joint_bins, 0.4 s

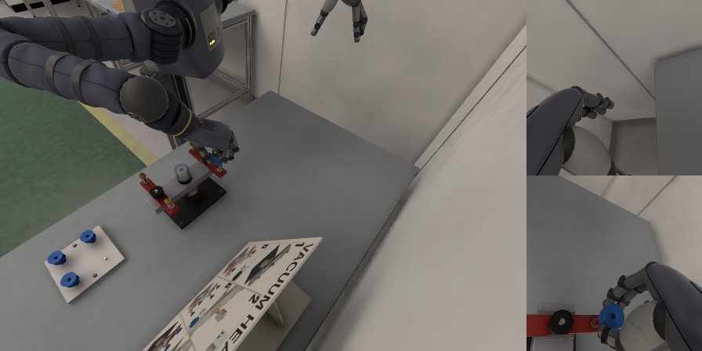R joints 67 125 -71 122 126 -54 -45, 300 -465 150, 0 0 -100, 83 55 0, 19, tips 16 27 124, 24 61 125, 7 61 125, -10 43 56, -22 42 51. L joints 111 4 -79 85 -107 98 -102, 522 -83 313, 0 0 -100, -100 0 0, 96, tips 15 12 123, 21 -106 124, 4 -106 125, -13 -107 122, -28 -104 102. Torso joints 623. Base. Camera 487 -830 587, -12 61 -78, 97 23 3

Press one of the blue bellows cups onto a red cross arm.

128 127 124 127 128 130 126 10 127 128 128 128 128 128 128 128 128 128 128 128 128 128 128 128 127 128 127 128 128 127 255 128 128 128 128 128 128 128 128 128 128 128 128 128 128 128 128 128 128 128
